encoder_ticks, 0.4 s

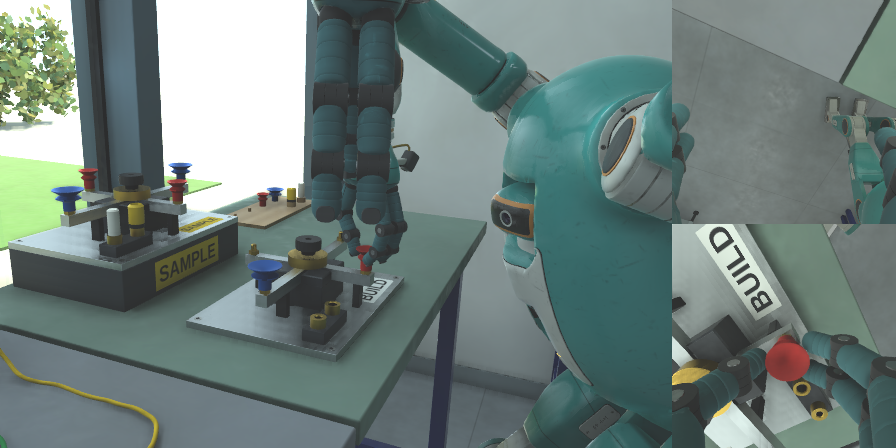R joints 150 30 -103 104 121 -63 -40, 370 85 915, 0 1 -100, -67 75 1, 23, tips 0 -20 145, 12 21 147, -12 19 147. L joints 45 130 -9 94 128 -98 101, 392 465 1088, 0 0 -100, 0 -100 0, 126, tips 0 75 145, 12 -74 147, -12 -74 147. Torso joints 384. Base. Camera 390 827 1150, 3 -96 -26, -100 -4 3
3750,2388,881,3232,3429,1331,1598,23,0,-20,145,12,21,147,-12,19,147,2562,3522,1949,3122,3501,938,3194,126,0,75,145,12,-74,147,-12,-74,147,384,0,0,2048

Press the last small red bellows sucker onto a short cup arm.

3752,2390,884,3231,3432,1327,1596,30,0,-26,145,12,25,147,-12,25,147,2562,3522,1949,3122,3501,938,3194,126,0,75,145,12,-74,147,-12,-74,147,384,0,0,2048
